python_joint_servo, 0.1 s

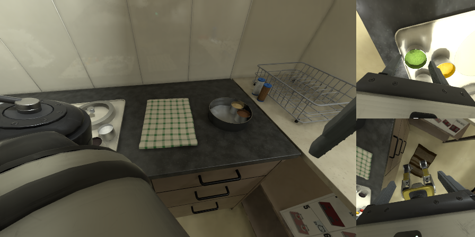R joints 120 25 -76 114 126 -101 96, 276 -49 1180, 0 0 -100, 0 -100 0, 110. L joints 70 142 -123 60 131 -63 23, -209 677 917, 1 0 -100, 86 50 1, 71. Torso joints 427. Base. Head 46 43. Camera 98 59 1305, 51 52 -68, 72 -70 0
right.servo_j([2.087, 0.434, -1.330, 1.989, 2.197, -1.764, 1.677])
right.gripper.move(0.110)
left.servo_j([1.221, 2.475, -2.146, 1.046, 2.290, -1.093, 0.401])
left.gripper.move(0.071)
torso.move(0.427)
base.move(0.000, 0.000, 0.000)
head.move(0.800, 0.752)

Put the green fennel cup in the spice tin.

left.servo_j([1.233, 2.472, -2.156, 1.044, 2.285, -1.085, 0.402])
